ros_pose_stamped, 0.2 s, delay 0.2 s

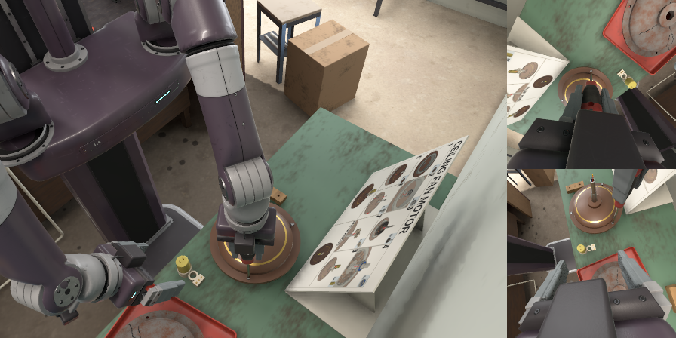R 373 -179 205, 4 57 -82, 100 -7 0, 94. L 474 -47 198, 0 -1 -100, -83 -55 0, 33. Base. Camera 679 -282 865, -38 47 -80, 78 63 0
right_pose: {position: {x: 0.3732, y: -0.1793, z: 0.2049}, orientation: {x: -0.697, y: -0.650, z: -0.220, w: 0.207}}
right_gripper: {position: 0.0940}
left_pose: {position: {x: 0.4738, y: -0.0472, z: 0.1982}, orientation: {x: 0.881, y: -0.472, z: 0.001, w: 0.003}}
left_gripper: {position: 0.0332}
base: {forward: 0.0000, left: 0.0000, turn_left: 0.000}

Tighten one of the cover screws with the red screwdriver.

right_pose: {position: {x: 0.3732, y: -0.1794, z: 0.2048}, orientation: {x: -0.697, y: -0.650, z: -0.220, w: 0.207}}
left_pose: {position: {x: 0.4708, y: -0.0481, z: 0.1953}, orientation: {x: 0.805, y: -0.594, z: 0.001, w: -0.001}}
left_gripper: {position: 0.0234}
base: {forward: 0.0000, left: 0.0001, turn_left: 0.000}
